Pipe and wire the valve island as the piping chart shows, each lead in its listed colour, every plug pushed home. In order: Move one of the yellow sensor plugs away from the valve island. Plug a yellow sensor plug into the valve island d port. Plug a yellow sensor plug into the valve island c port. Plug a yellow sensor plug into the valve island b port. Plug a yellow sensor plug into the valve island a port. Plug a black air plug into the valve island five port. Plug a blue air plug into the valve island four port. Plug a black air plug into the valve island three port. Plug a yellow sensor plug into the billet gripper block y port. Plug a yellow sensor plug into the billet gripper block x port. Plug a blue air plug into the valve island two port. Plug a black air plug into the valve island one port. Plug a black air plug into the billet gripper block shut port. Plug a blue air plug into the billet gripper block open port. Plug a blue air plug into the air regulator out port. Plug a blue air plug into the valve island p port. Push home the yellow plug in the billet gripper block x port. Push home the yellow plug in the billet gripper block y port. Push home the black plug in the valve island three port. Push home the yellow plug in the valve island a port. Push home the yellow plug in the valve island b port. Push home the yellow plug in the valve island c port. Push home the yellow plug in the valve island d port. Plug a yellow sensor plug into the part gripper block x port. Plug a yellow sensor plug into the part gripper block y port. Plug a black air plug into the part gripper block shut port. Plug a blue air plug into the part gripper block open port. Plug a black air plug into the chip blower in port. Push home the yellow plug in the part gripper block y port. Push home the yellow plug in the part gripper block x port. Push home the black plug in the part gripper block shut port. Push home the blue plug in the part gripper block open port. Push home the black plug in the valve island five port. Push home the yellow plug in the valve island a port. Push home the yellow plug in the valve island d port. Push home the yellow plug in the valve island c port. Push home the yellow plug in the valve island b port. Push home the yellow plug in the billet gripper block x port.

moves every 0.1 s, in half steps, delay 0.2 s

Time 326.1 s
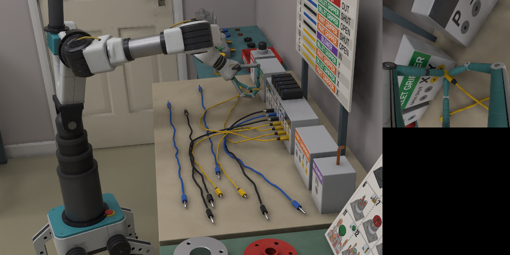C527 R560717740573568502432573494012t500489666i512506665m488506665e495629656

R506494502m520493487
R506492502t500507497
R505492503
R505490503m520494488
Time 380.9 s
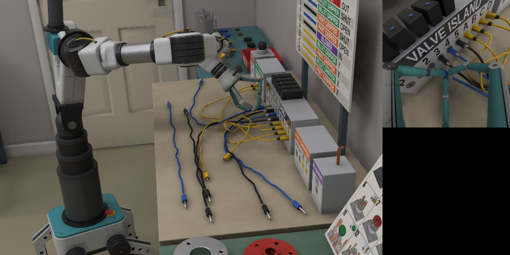C527 R555715690566566464425555462011t500490666i512505668m488505668e489630632

R507496504
R505496503
R505496503t500500501i493499497m507498497
hold
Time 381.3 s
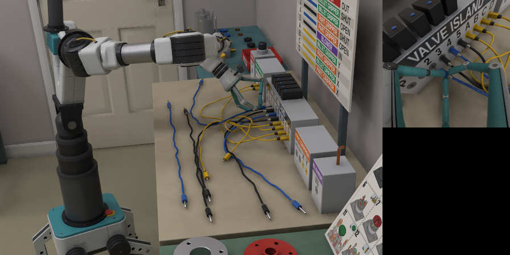C527 R556715691566566464425555462010t500492665i512504668m488505668e489630633

hold
Rm506498497
Rt500499500i494499497
Ri495500498m505499498
hold
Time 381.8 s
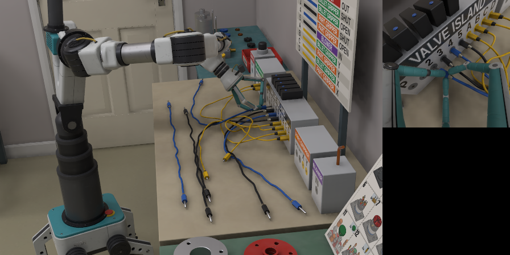C527 R557715691566566464425555462010t500492666i512505668m488506668e489630633

Rt500498501i497501499m503500499
Ri496500499
Rm504499499
R498498503t500500501i495500498
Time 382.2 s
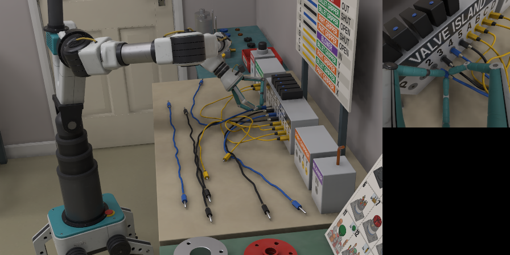C527 R557715691567566464426555462012t500490666i512506669m488507668e489630633

R500498507m505498498
R501498510i494500497
R502498511m506497497
R502500511i493499497m507497497
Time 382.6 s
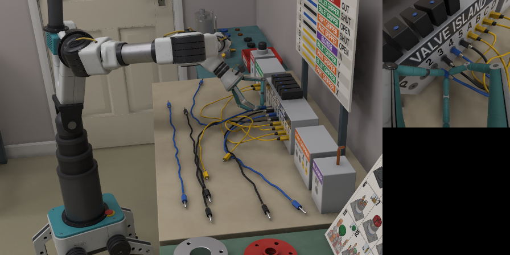C527 R557715691567566464426555462013t500489668i512506669m488507669e489630634

R504500512i493498497
R507500512i492498497m508497496
R506498509i492497497
R506496506m509497496
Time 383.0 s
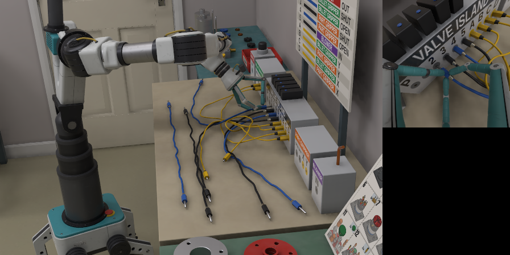C527 R558715693566566464425555462013t500489668i512507668m488506669e490630636

R504496505i491496496
Rm509496496
Ri490496495m509496495
R502498501i490495495m510496495
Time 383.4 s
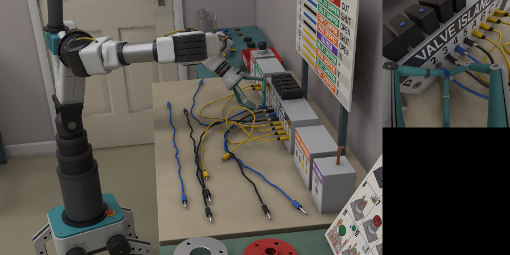C527 R559715694566566464425555462013t500489668i512507669m488506668e490630637

Ri489495495
hold
Ri488496495m511497495
Ri488496494
Ri487496494
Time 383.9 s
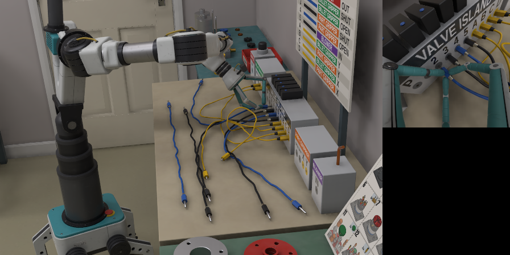C527 R559715694567566464425555462012t500489668i512506668m489505668e490631637

Rm511498495
Rt500498500i488496494m510499495
Ri488496493m510499494
Rt500497500i489497493m509501494
Rt500497500i490498493m507502495
R496498502501498496500m507502495
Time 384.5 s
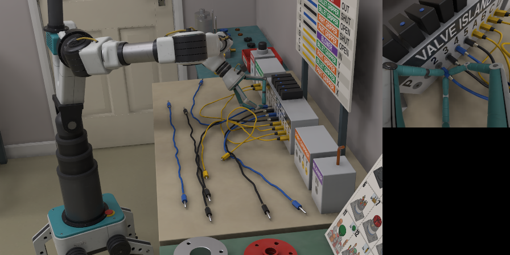C527 R559715694567566464425555462013t500488668i512506668m489505668e490631637

R497498501502494487500i491498494
R497498501502490479500m507502496
R499498502502488475500i492498495
R501498503501488477500t500501500i496499498m503501499
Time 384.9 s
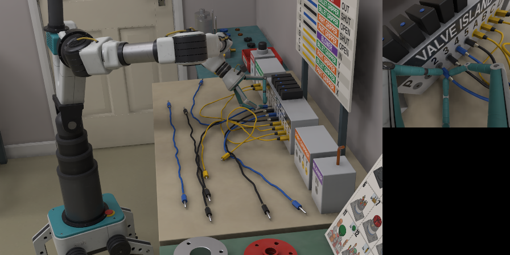C527 R560715694569564465427557462015t500485668i512507667m488506666e490631636

R501498503501492484500t500504498i496497498m504498499
Rt500507496i492494497m508495497
Rt500510493i487492493m512493493
hold
